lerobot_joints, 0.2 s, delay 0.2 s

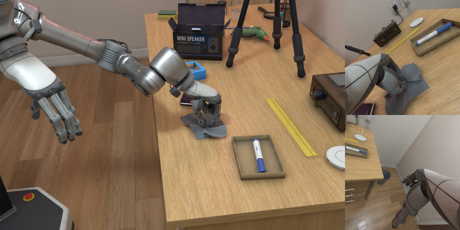R joints 108 37 -82 95 -105 79 -95, 595 53 247, 0 0 -100, 100 0 0, 104, tips 9 -10 133, 25 112 135, 7 113 135, -11 113 131. L joints 27 50 -21 97 21 -92 72, 658 499 16, -1 -1 -100, -66 -75 1, 0, tips 17 -43 133, 18 -60 133, 7 -48 68, -11 -46 60. Torso joints 606. Camera 1196 -265 656, -56 63 -54, 77 63 -6
{"right_j1.pos": 107.9, "right_j2.pos": 36.6, "right_j3.pos": -82.5, "right_j4.pos": 95.3, "right_j5.pos": -105.4, "right_j6.pos": 79.1, "right_j7.pos": -95.5, "right_grip.pos": 100, "right_thumb_x.pos": 8.8, "right_thumb_y.pos": -9.9, "right_thumb_z.pos": 133.1, "right_index_x.pos": 24.9, "right_index_y.pos": 112.2, "right_index_z.pos": 134.9, "right_middle_x.pos": 6.5, "right_middle_y.pos": 112.7, "right_middle_z.pos": 135.4, "right_ring_x.pos": -11.4, "right_ring_y.pos": 113.1, "right_ring_z.pos": 131.4, "left_j1.pos": 26.6, "left_j2.pos": 49.6, "left_j3.pos": -21.5, "left_j4.pos": 97.4, "left_j5.pos": 21.3, "left_j6.pos": -91.7, "left_j7.pos": 72.0, "left_grip.pos": 0, "left_thumb_x.pos": 17.5, "left_thumb_y.pos": -43.1, "left_thumb_z.pos": 132.6, "left_index_x.pos": 18.4, "left_index_y.pos": -59.7, "left_index_z.pos": 133.4, "left_middle_x.pos": 7.2, "left_middle_y.pos": -48.4, "left_middle_z.pos": 67.8, "left_ring_x.pos": -11.0, "left_ring_y.pos": -46.3, "left_ring_z.pos": 60.1, "t1.pos": 605.6}

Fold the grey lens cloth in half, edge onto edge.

{"right_j1.pos": 107.9, "right_j2.pos": 36.6, "right_j3.pos": -82.5, "right_j4.pos": 95.4, "right_j5.pos": -105.4, "right_j6.pos": 79.1, "right_j7.pos": -95.4, "right_grip.pos": 100, "right_thumb_x.pos": 8.8, "right_thumb_y.pos": -9.9, "right_thumb_z.pos": 133.1, "right_index_x.pos": 24.9, "right_index_y.pos": 112.2, "right_index_z.pos": 134.9, "right_middle_x.pos": 6.5, "right_middle_y.pos": 112.7, "right_middle_z.pos": 135.4, "right_ring_x.pos": -11.4, "right_ring_y.pos": 113.0, "right_ring_z.pos": 131.4, "left_j1.pos": 29.9, "left_j2.pos": 50.5, "left_j3.pos": -18.5, "left_j4.pos": 96.3, "left_j5.pos": 28.9, "left_j6.pos": -96.6, "left_j7.pos": 68.8, "left_grip.pos": 0, "left_thumb_x.pos": 17.4, "left_thumb_y.pos": -52.1, "left_thumb_z.pos": 129.6, "left_index_x.pos": 19.1, "left_index_y.pos": -50.8, "left_index_z.pos": 130.4, "left_middle_x.pos": 7.2, "left_middle_y.pos": -48.5, "left_middle_z.pos": 67.8, "left_ring_x.pos": -10.9, "left_ring_y.pos": -45.5, "left_ring_z.pos": 60.6, "t1.pos": 605.6}
